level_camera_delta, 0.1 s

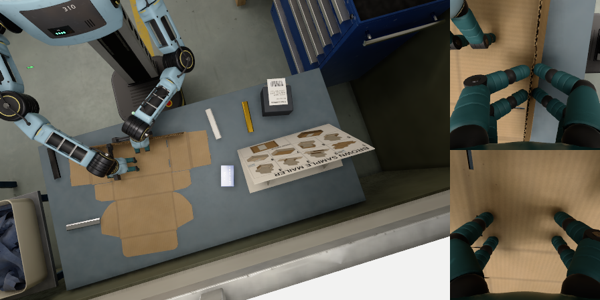R -422 1093 60, 0 100 0, 96 0 28, 75, tips 19 -47 131, 19 44 131, -19 46 131, -19 -46 131. L -341 1035 163, -24 97 -6, -25 0 97, 4, tips 18 18 127, 19 -2 122, -19 -3 122, -19 17 127. Base. Camera 1110, 0 99 13, 100 0 0

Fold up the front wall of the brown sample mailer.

R499503500500500500499t500501500i500500501r500500500 L501502496500500500497t500497499i500500500m500501500r500497499 B500500500
